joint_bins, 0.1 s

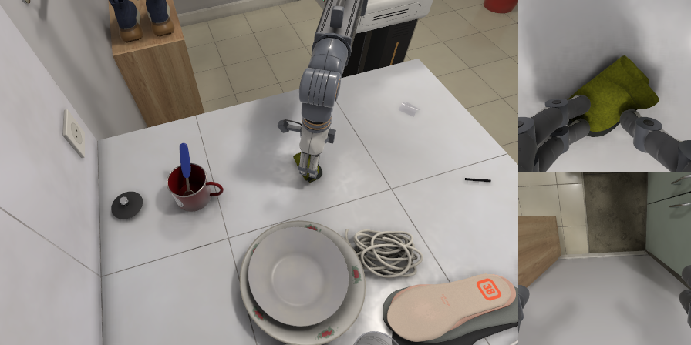R joints -20 106 261 0 -106 -70, 668 46 257, 0 0 -100, 0 100 0, 126, tips 0 -75 146, 12 74 147, -12 74 147. L joints 55 85 158 0 -87 -3, 374 632 27, -2 -2 -100, -62 -78 3, 25, tips 0 22 146, 12 -20 148, -12 -20 148. Torso joints 607. Camera 599 1068 696, -12 -56 -82, -96 29 -6

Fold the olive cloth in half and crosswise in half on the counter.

128 128 128 128 128 128 255 128 128 128 128 128 128 128 128 128 129 133 123 128 125 143 55 128 128 128 128 129 127 128 128 128 128
